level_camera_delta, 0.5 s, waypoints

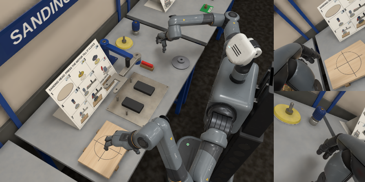R 166 1175 1249, -3 100 1, -32 -2 95, 69, tips 17 4 124, 27 89 125, 6 89 125, -16 89 121. L -46 977 456, 0 100 0, 93 0 -37, 96, tips 17 13 122, 29 -106 123, 6 -107 125, -18 -107 121. Base. Camera 2119, 1 80 60, 100 -1 0

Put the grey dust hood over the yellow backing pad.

R634508434498529497499t500501500i500500500m500500500r500500500 L500500500500500500500 B500500500
